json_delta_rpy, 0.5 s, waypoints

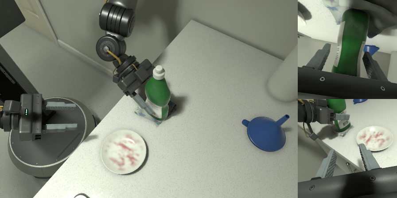R 507 5 111, 61 68 -41, 74 -67 -1, 50. L 661 197 73, 86 -10 -50, 12 99 0, 71. Camera 824 -94 651, -29 42 -86, 82 57 1

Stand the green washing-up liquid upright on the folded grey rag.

{"right": {"position": {"x": -0.2, "y": 0.0, "z": 0.2}}, "left": {"position": {"x": -20.5, "y": 2.0, "z": 6.9}, "rotation": {"roll": -0.1, "pitch": 0.3, "yaw": 0.0}, "grip": 0.93}}
